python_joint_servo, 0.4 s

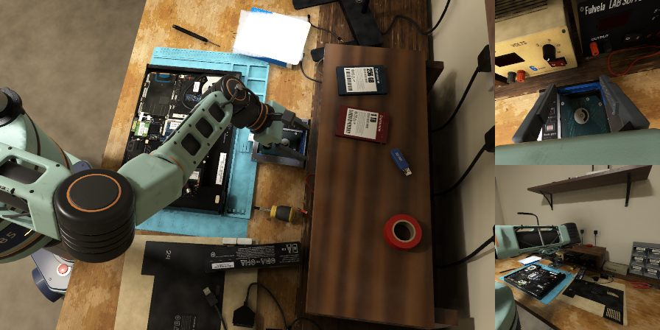R joints -25 89 64 94 -146 63 -78, 378 634 34, 55 51 -66, 69 -73 1, 69. Torso joints 158. Camera 674 284 962, -33 21 -92, 61 79 -4
arm.servo_j([-0.437, 1.555, 1.114, 1.647, -2.542, 1.103, -1.365])
arm.gripper.move(0.069)
torso.move(0.158)

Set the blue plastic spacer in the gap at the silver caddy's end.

arm.servo_j([-0.441, 1.562, 1.107, 1.636, -2.548, 1.096, -1.361])
arm.gripper.move(0.060)
